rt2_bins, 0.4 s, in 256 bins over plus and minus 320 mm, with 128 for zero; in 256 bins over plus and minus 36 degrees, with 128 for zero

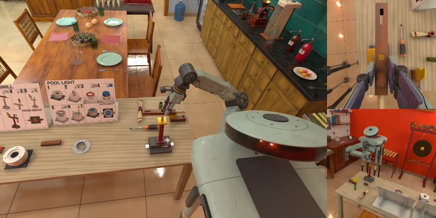R 522 203 321, 1 30 -96, 100 -9 -2, 23. Base. Camera -105 362 1020, 67 -15 -73, -15 -99 7

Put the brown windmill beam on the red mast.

0 124 128 127 132 125 142 254 128 128 128
